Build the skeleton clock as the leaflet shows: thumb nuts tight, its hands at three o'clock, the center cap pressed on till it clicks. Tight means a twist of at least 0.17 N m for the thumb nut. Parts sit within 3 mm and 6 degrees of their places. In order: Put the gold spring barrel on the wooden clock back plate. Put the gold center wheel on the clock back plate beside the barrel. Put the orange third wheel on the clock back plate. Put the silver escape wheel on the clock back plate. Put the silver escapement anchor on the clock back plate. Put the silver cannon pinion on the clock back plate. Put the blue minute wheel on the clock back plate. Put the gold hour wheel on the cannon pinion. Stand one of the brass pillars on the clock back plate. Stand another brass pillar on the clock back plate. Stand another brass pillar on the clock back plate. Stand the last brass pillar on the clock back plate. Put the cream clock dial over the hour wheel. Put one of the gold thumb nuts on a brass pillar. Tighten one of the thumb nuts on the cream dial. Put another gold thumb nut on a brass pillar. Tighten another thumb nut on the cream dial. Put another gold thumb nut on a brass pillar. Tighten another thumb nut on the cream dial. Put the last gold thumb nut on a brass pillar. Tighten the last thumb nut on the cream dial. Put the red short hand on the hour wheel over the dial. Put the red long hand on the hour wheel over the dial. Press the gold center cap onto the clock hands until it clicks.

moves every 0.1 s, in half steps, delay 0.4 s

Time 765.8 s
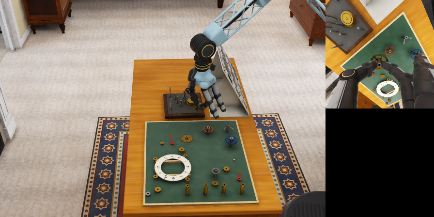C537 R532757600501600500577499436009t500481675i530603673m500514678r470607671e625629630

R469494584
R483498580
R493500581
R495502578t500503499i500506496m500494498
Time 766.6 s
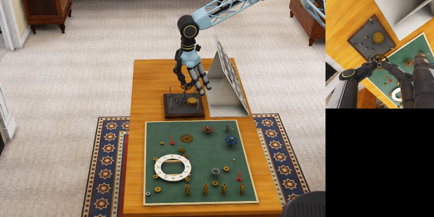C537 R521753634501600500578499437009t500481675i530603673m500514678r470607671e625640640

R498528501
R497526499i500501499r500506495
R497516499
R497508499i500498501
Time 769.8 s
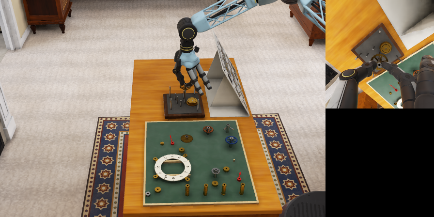C537 R521762643501600500578500437010t500481676i530615665m500515678r470611668e625647644

R497522502
R497522502
R497524502
R496524500
R496524500
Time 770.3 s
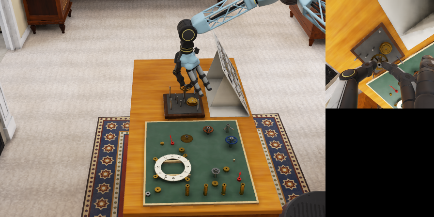C537 R521765643501600500578500437010t500481676i530615665m500515678r470611668e624649645

R498524501
R499524503
R498524501
R497524499
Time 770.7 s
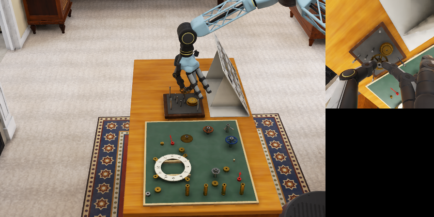C537 R521769643501600500578500437010t500481676i530615665m500515678r470611668e623651645

R497524499
R497524499
R497524502
R497526502
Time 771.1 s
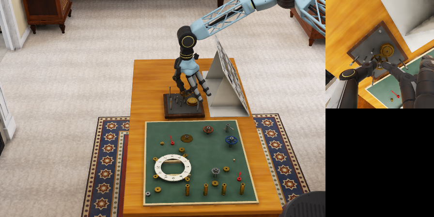C537 R521773643501600500578500437010t500481676i530615665m500515678r470611668e622653645

R497526502
R498524501
R498516501
hold
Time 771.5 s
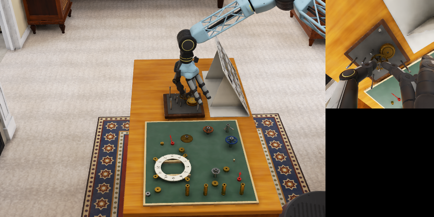C537 R521777643501600500578500437010t500481676i530615665m500515678r470611668e621656645

hold
R497506499
R497508499
R497510499
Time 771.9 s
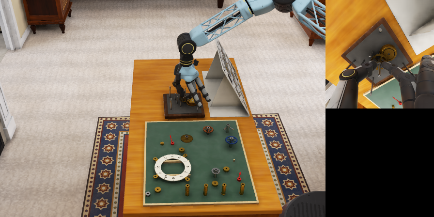C537 R521780643501600500578500437010t500481676i530615665m500515678r470611668e620657645

R496510500
R497510502
R498510501e514494508
hold
hold
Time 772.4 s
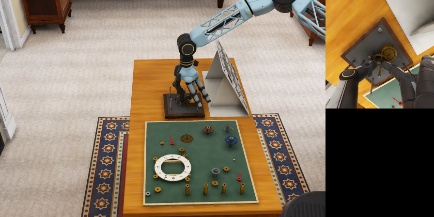C537 R521781643501600500578500437010t500481676i530615665m500515678r470611668e620658645

hold
hold
hold
Rt500501499i500501499m500498499r500503498
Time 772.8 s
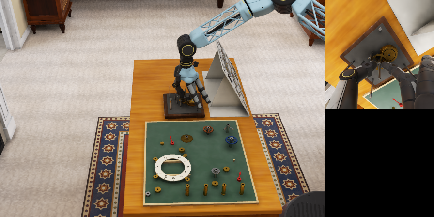C537 R521782643501600500578500437010t500481676i530615665m500515678r470611668e620659646

Rt500499500i500501500m500499500r500501500
Rm500501500
Rt500499500i500501499
Rt500499500i500500501m500502500
Rt500498500i500501500
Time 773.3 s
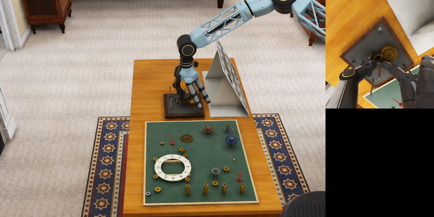C537 R521782643501600500578500437011t500481676i530614666m500515678r470611668e620659646

Rt500494500m500505500r500501500
Rt500494500i500505496m500505500r500507495
Rt500495500i500507494r500509493
Rt500496500i500507494r500509492
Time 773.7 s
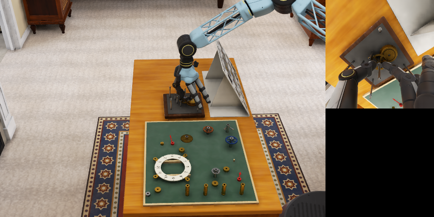C537 R521782643501600500578500437014t500479676i530615665m500517678r470611668e620659646

Rt500501500i500505496r500506495
Rr500505496
Rt500503500
Ri500502498r500504496
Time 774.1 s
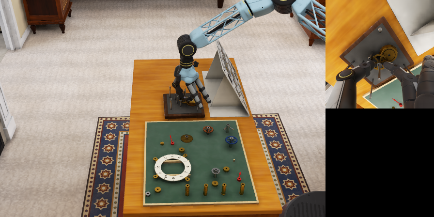C537 R521782643501600500578500437024t500474676i530620662m500521678r470619662e620659646

hold
R497502499r500504496
R497488499
R497470499
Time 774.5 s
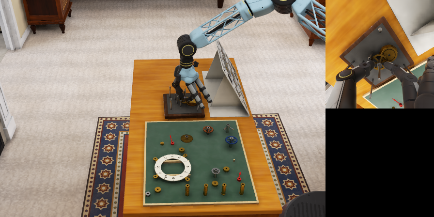C537 R521782643501600500578500437022t500476676i530624658m500521678r470622660e620659646

R498460501
R498460501
R498458501r500505496
R497456499
R496454500r500502498
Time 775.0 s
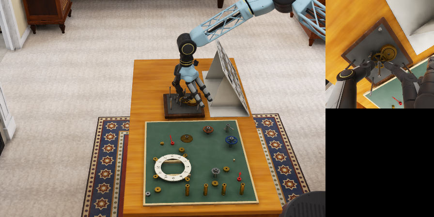C537 R521777643500600500578500437022t500476676i530624657m500521678r470622660e622656646

R496458500
R496476500
hold
hold
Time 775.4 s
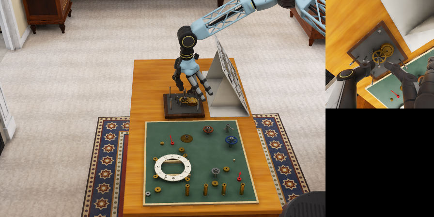C537 R521768643500600500578500437022t500476676i530625657m500521678r470625657e624650644

hold
R498502501
R496502493500508500500t500497500m500503500
R493500481500522500500t500496500m500504500
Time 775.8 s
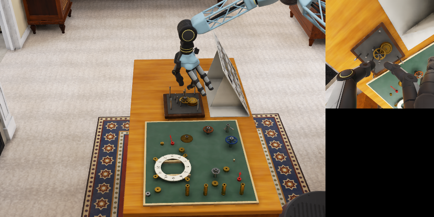C537 R521764643501600500578500437022t500476676i530625657m500521678r470625657e624648644

R489500467500532500500e501474486
R489500462500536500500
R489502462500538500500
R489500462500538500500
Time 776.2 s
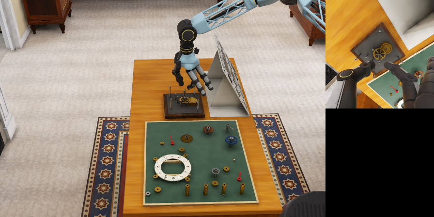C537 R520764642501600500574500432026t500474676i530625657m500524678r470625657e623647643

R488498461500536500500
R489498462500536500500
R487500463500536500500
R487500463499538498500
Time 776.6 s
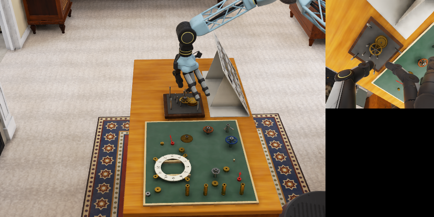C537 R519763634500600500554500416030t500472676i530625657m500525678r470625657e621644638

R492500463499536498500
R503504466500536500500
R512506469500534500500
R516506472500536500500e514464485
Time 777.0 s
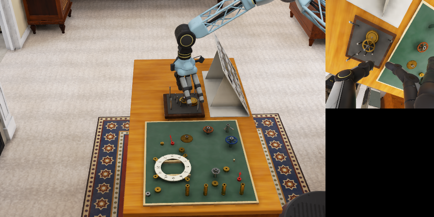C537 R517762627500600500534500406030t500472676i530625657m500525678r470625657e618641632

R516508472500536500500
R515508470500534500500
R515506470500534500500
R516506472499536498500
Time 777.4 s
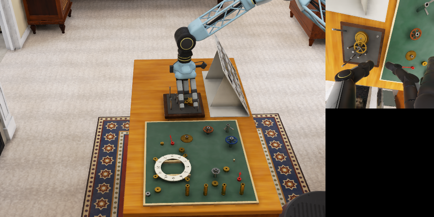C537 R519762620500600500505500400030t500472676i530625657m500525678r470625657e617637628

R516508472499536498500
R516508472500534500500
R517508471500534500500
R517508471500534500500
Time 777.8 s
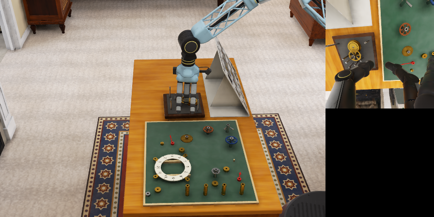C537 R523763614500600500480500402030t500472676i530625657m500525678r470625657e617632623

R515506470499536498500
R513508471500536500500
R513508471500534500500
R514508473500534500500
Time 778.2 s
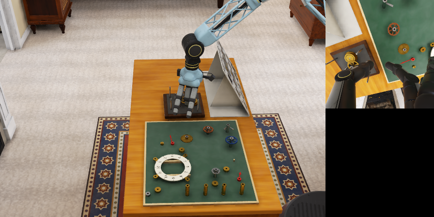C537 R526764609500600500460500408030t500472676i530625657m500525678r470625657e617627618

R517510474499534498500
R516510481499536498500e511474479
R517512482500534500500e510474482
R517514485500534500500
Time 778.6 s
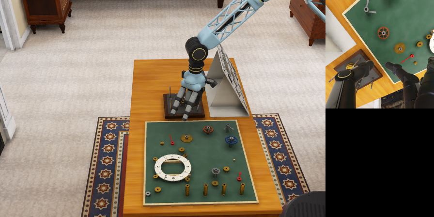C537 R530765603500600500436500423030t500472676i530625657m500525678r470625657e617624612

R516516484500534500500
R517516485500534500500
R517512485500534500500
R517512485499534498500
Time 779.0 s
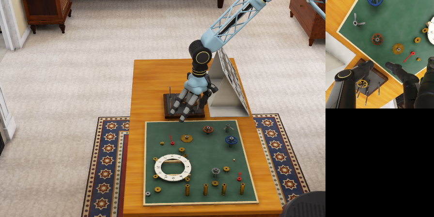C537 R534767599500600500419500441030t500472676i530625657m500525678r470625657e616621608

R515512486500534500500
R517514485500534500500
R520514486500534500500
R517514482500534500500
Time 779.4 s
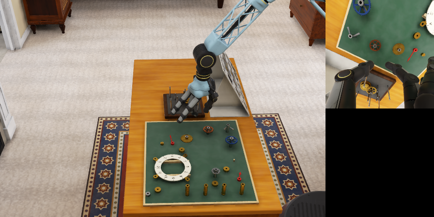C537 R538769596500600500407500462030t500472676i530625657m500525678r470625657e616618604

R517516485500534500500
R516514484500534500500
R514520489499528498500
R508528493499518498500
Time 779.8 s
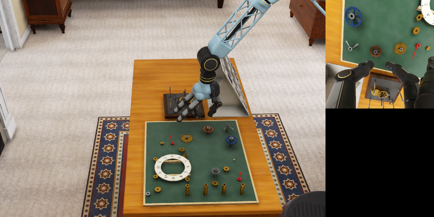C537 R542771593500600500401500486030t500472676i530625657m500525678r470625657e616616598

R503538498500510500500
R503540501500508500500
R501532502
hold
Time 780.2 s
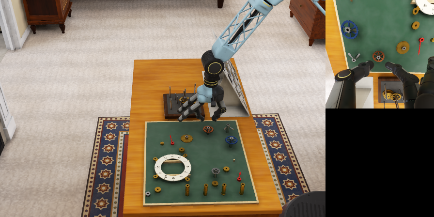C537 R545774590500600499400500504030t500472676i530625657m500525678r470625657e614616594

hold
hold
hold
R498510501t500502500m500497500
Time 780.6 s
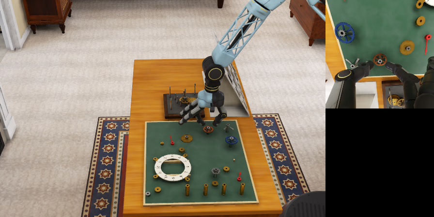C537 R546780590500600499400500509030t500472676i530625657m500525678r470625657e611619594

R498514501m500499500
R497516499t500504499i500498502m500494498r500498502
R496516500t500501500i500500499m500498500r500500499
R497516502i500500499m500499500r500500499
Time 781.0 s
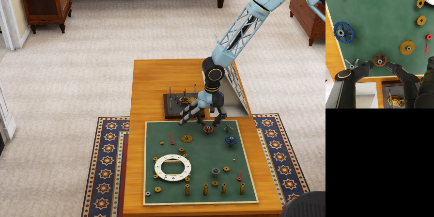C537 R546780590500600499400500508030t500472676i530625657m500525678r470625657e611619594

R498516504t500503499i500499501m500496499r500498501
R497514502t500501500i500501499m500499500r500501499
R497514502m500499500r500501500
Rt500503499i500497503m500495499r500499501
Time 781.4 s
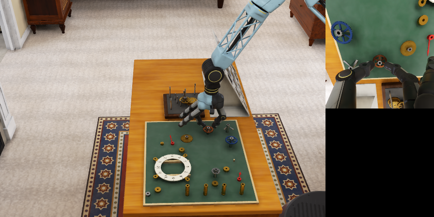C537 R546783590500600499400500508023t500475676i530623658m500521678r470623658e610621594

Rt500499500i500501499m500501500r500501500
R498506501t500502499i500499501m500496499r500498502
Rt500500501i500502499m500504501r500501499
hold
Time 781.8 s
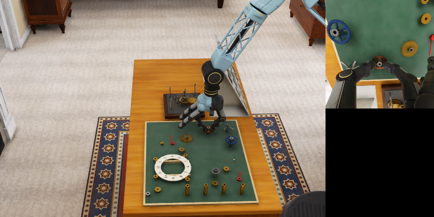C537 R546785590500600499400500508020t500476675i530624657m500519677r470624657e609622594

Rm500505502
Rm500505502
hold
Rm500504502
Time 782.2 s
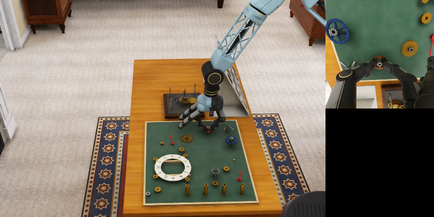C537 R546785590500600499400500508018t500477675i530624657m500518677r470623658e609622594

hold
hold
Rm500503501
hold
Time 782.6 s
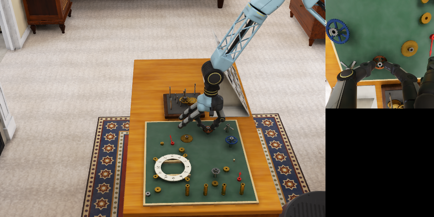C537 R546785590500600499400500508020t500477676i530625657m500521678r470624657e609622594

Rt500499501
hold
hold
hold
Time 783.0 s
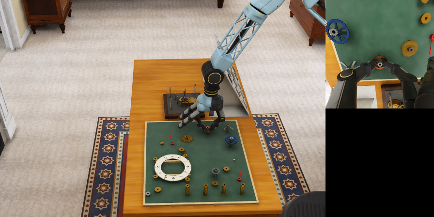C537 R546785590500600499400500508021t500477676i530625657m500521678r470624657e609622594

Rt500498500
hold
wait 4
Rm500502500
hold
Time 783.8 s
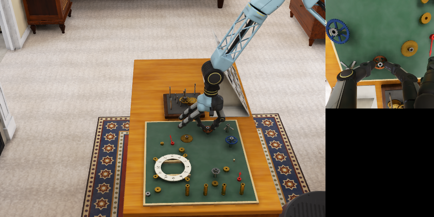C537 R546785590500600499400500508022t500476676i530625657m500522678r470624657e609622594

hold
Rm500501501
Rt500501500
hold
hold
